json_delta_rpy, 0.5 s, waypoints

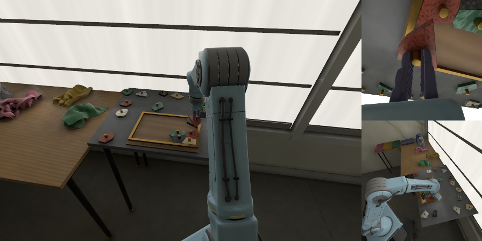R 557 -206 928, 0 0 -100, 6 100 0, 12. Base. Head -27 40. Camera 16 146 1446, 68 -35 -64, -45 -89 0

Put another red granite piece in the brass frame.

{"arm": {"position": {"x": 9.7, "y": 129.6, "z": -10.0}, "rotation": {"roll": -0.1, "pitch": 0.2, "yaw": 47.7}, "grip": 0.10}, "base": {"forward": -0.3, "left": 0.2, "turn_left": 0.0}}
